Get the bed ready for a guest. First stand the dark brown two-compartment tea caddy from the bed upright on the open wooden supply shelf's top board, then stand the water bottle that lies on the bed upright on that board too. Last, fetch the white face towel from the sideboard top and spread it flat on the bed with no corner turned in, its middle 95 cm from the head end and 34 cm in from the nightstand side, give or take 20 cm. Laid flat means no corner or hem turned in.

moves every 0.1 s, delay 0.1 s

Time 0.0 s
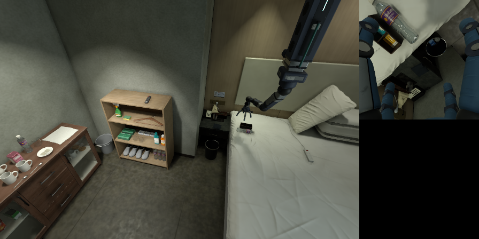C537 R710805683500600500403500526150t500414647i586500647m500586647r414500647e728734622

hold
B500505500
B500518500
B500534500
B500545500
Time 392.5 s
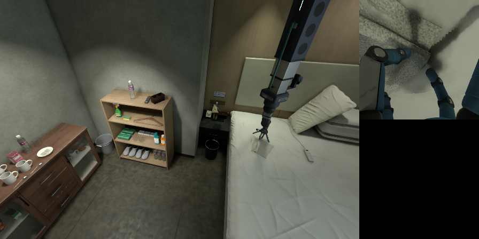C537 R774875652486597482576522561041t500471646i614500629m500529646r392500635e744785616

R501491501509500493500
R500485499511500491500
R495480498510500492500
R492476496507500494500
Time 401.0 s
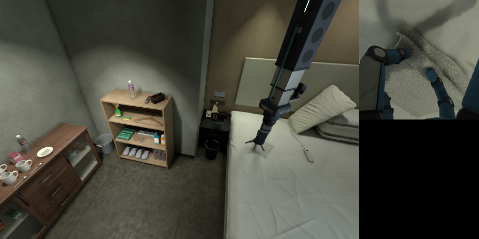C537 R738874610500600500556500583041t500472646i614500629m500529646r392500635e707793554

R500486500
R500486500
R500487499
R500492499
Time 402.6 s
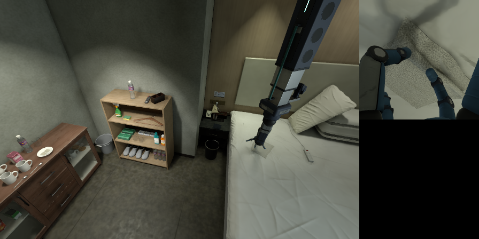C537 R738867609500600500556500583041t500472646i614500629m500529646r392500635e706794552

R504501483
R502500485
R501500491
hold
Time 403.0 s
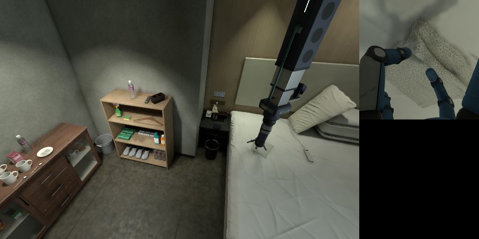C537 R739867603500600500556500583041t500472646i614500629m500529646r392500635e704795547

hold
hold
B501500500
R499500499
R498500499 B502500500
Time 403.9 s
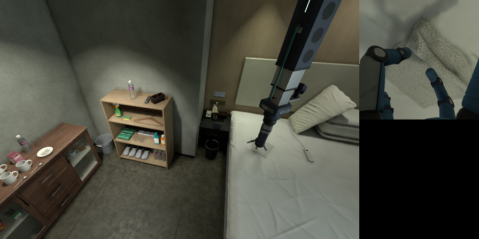C537 R739867603500600500556500583041t500472646i614500629m500529646r392500635e705795547

R495500498 B506500500
R494500497 B507500500
R494500497 B508500500
R492500498 B508500500
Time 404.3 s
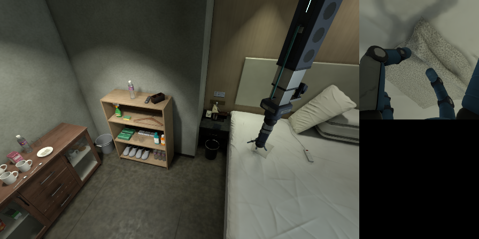C537 R739867603500600500556500583041t500472646i614500629m500529646r392500635e706795546

R491500496 B509500500
R491500496 B510500500
R491500496 B510500500
R490500496 B511500500
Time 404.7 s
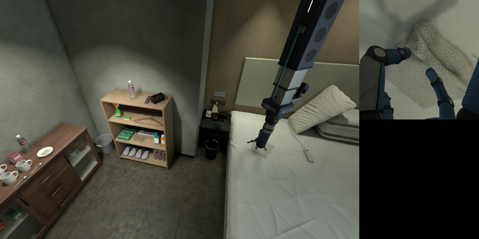C537 R739868603500600500556500583041t500472646i614500629m500529646r392500635e708796545

R489500495 B512501500
R490499496 B512501500
R488499495 B512500500
R488500494 B513500500
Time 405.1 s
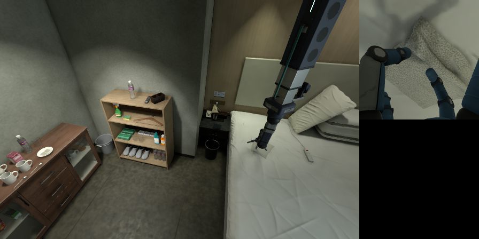C537 R739867604500600500556500583041t500472646i614500629m500529646r392500635e711796544

R488500494 B514500500
R487499495 B515500500
R486499494 B515500500
R487499494 B515501500
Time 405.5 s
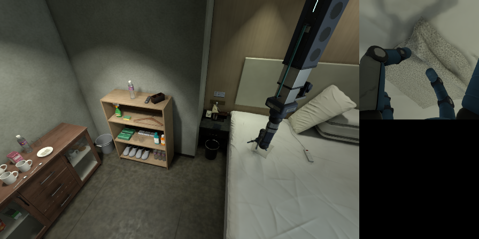C537 R739868603500600500556500583041t500472646i614500629m500529646r392500635e715796542

R486500494 B515501500
R486500494 B516500500
R486499494 B517500500
R485499494 B517500500
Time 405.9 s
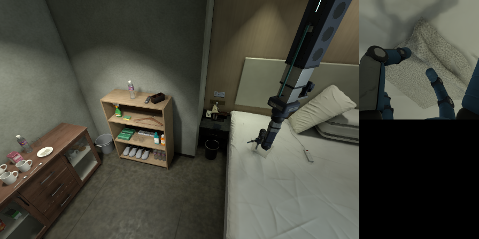C537 R739868603500600500556500583041t500472646i614500629m500529646r392500635e720796540

R484499494 B516501500
R485499493 B516501500
R485499494 B517500500
R485499494 B518500500
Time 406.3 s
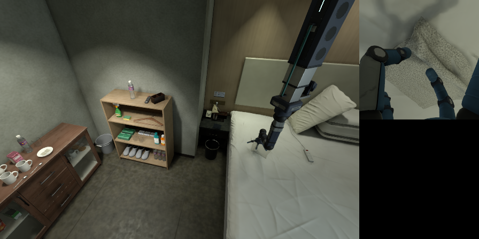C537 R739868603500600500556500583041t500472646i614500629m500529646r392500635e727796539

R485498493 B518500500
R484498493 B517501500
R485499493 B517501500
R484499494 B517500500
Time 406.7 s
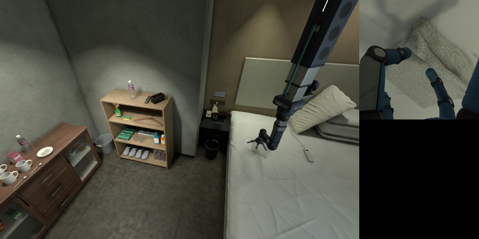C537 R740868603500600500556500583041t500472646i614500629m500529646r392500635e735795538

R485498494 B517500500
R485498493e500499493 B517500500
R485498495e500499493 B517501500
R486499494 B516501500
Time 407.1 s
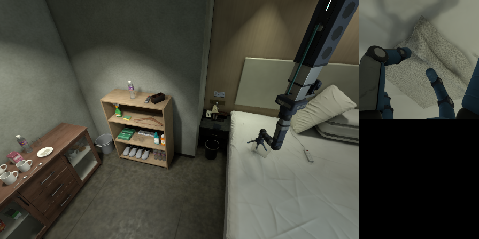C537 R740868603500600500556500583041t500472646i614500629m500529646r392500635e743795538

R485500494 B516500500
R485500493 B516500500
R487500493 B516500500
R486500495 B515501500
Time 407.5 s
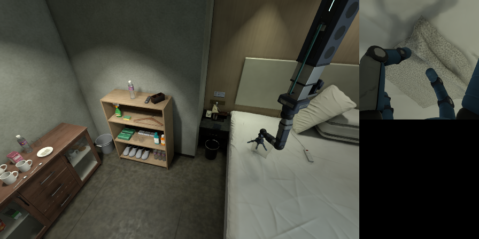C537 R740867603500600500556500583041t500472646i614500629m500529646r392500635e753794539

R487501494 B515501500
R487501495 B515500500
R488500495 B514500500
R488500494 B513500500
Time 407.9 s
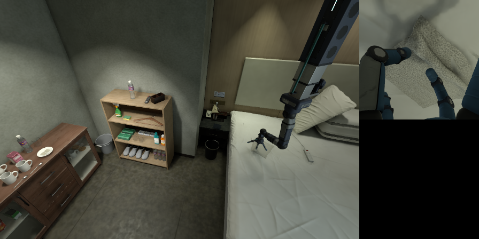C537 R740867604500600500556500583041t500472646i614500629m500529646r392500635e761794541

R488500495 B513500500
R489500495 B513500500
R490500496 B512501500
R490501496 B511501500
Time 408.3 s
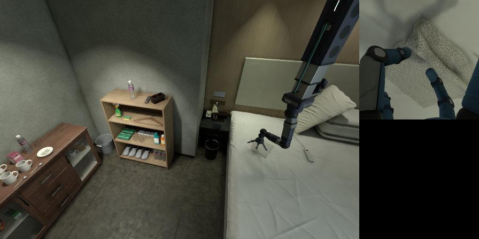C537 R740867603500600500556500583041t500472646i614500629m500529646r392500635e768794544

R490501496 B511500500
R491500496 B510500500
R492500496 B509500500
R492500497 B508500500
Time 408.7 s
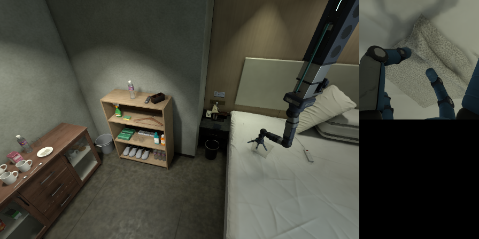C537 R740867604500600500556500583041t500472646i614500629m500529646r392500635e774794547

R493501497 B508500500
R494501497 B507500500
R495500498 B506500500
R495500498 B506500500
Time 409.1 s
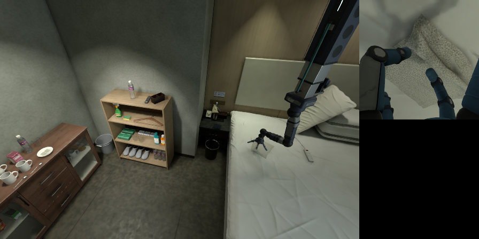C537 R740867604500600500556500583041t500472646i614500629m500529646r392500635e777794549

R496500498 B505500500
R497500498 B504501500
R497500498 B503501500
R498500500 B502500500
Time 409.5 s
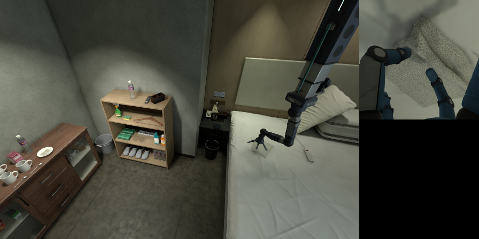C537 R740867604500600500556500583041t500472646i614500629m500529646r392500635e779794550

R499501499
R499501499
hold
hold
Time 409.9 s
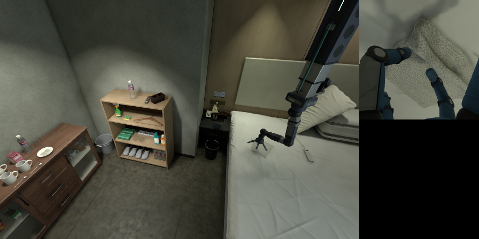C537 R740868604500600500556500583041t500472646i614500629m500529646r392500635e779794550

hold
R496500501500486500500t500497500m500503500
R493501503500471500500t500493500m500507500
R490501504500461500500t500490500m500510500
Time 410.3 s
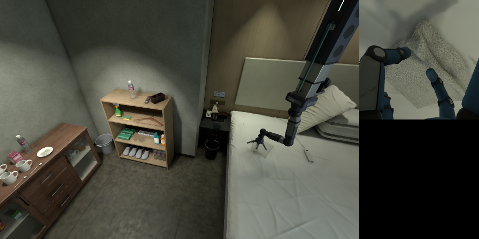C537 R739868604500600500537500593046t500469646i614500629m500531646r392500635e778795552

R489501504500456500500t500489500m500511500e497502510
R488501504500453500500t500491500m500510500e498502510
R488501504500452500500e496501510
R487501504500453500500e494501509
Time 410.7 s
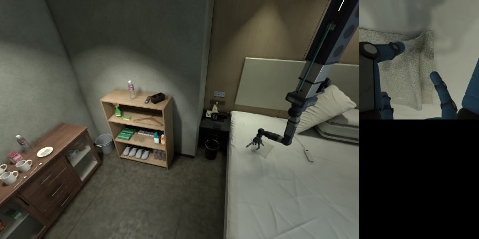C537 R733868606500600500469500595070t500457647i614500629m500543647r392500635e776795556

R487501503500454500500e494501509
R489500503500459500500
R491500502500466500500
R495500501500481500500
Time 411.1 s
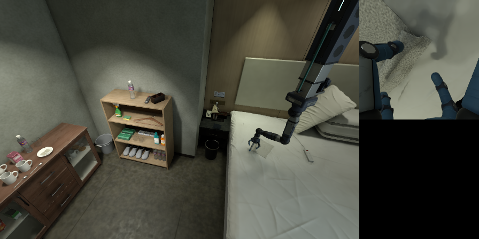C537 R728868607500600500419500559072t500456647i614500629m500544647r392500635e774796559

R499500500500494500500
hold
R500501500
R500502500t500498500m500502500
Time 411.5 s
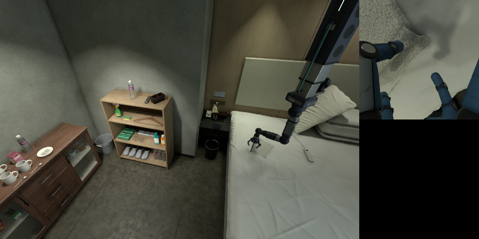C537 R728868607500600500416500554072t500456647i614500629m500544647r392500635e774796560

R500507500t500497500m500503500
R500512500t500497500
R499514500
R499514500
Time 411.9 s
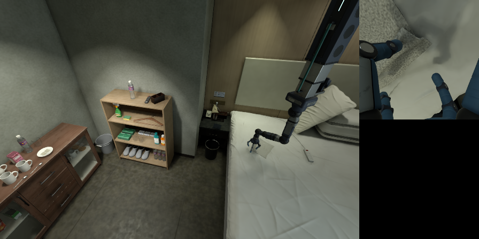C537 R728873607500600500416500554077t500453646i614500629m500546646r392500635e773796560

R500512500
R500510500
R500506499
hold
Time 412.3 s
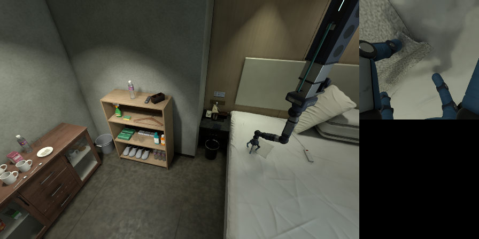C537 R728877607500600500416500554078t500453646i614500629m500547646r392500635e773796561

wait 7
R500501499
hold
R500501500
hold
hold
Rt500502500m500499500r493500494
Rt500505500m500495500
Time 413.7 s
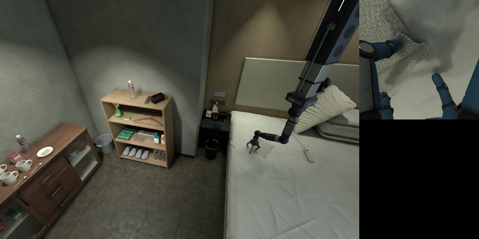C537 R728877607500600500416500555077t500453646i614500629m500546646r392500635e773796561

hold
Rt500505500
Rt500505500m500495500
Rt500505500
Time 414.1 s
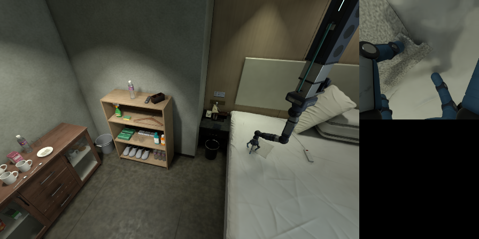C537 R728877607500600500416500555069t500459647i614500629m500543646r388500631e773796561

R500501499t500505500m500496500
Rt500505500m500496500
Rt500505500m500496500
Rt500505500m500496500
